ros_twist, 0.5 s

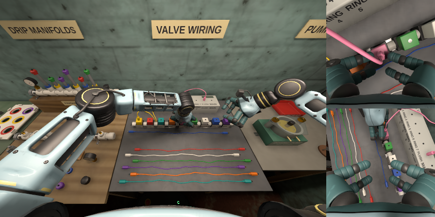R 440 -284 189, 15 57 -81, 97 -26 0, 35, tips 19 -26 110, 19 26 110, -19 25 110, -19 -26 110. L 495 -116 62, 24 -12 -96, -43 -91 0, 23, tips 19 19 109, 19 -19 109, -19 -17 108, -19 18 108. Base. Head 0 49. Camera 132 -3 592, 66 0 -75, 0 -100 0

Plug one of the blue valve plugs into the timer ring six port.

right_twist: {linear: {x: 0.000, y: 0.000, z: 0.000}, angular: {x: 0.00, y: 0.00, z: 0.00}}
right_gripper: {position: 0.035}
right_thumb: {thumb_x: 0.000, thumb_y: 0.000, thumb_z: 0.000}
right_index: {index_x: 0.000, index_y: 0.000, index_z: 0.000}
right_middle: {middle_x: 0.000, middle_y: 0.000, middle_z: 0.000}
right_ring: {ring_x: 0.000, ring_y: 0.000, ring_z: 0.000}
left_twist: {linear: {x: -0.007, y: 0.004, z: 0.023}, angular: {x: 0.00, y: 0.00, z: 0.00}}
left_gripper: {position: 0.021}
left_thumb: {thumb_x: 0.000, thumb_y: 0.000, thumb_z: 0.000}
left_index: {index_x: 0.000, index_y: 0.000, index_z: 0.000}
left_middle: {middle_x: 0.000, middle_y: 0.000, middle_z: 0.000}
left_ring: {ring_x: 0.000, ring_y: 0.002, ring_z: 0.001}
cmd_vel: {linear: {x: 0.000, y: 0.000}, angular: {z: 0.000}}
head: {pan: 0.00, tilt: 0.00}
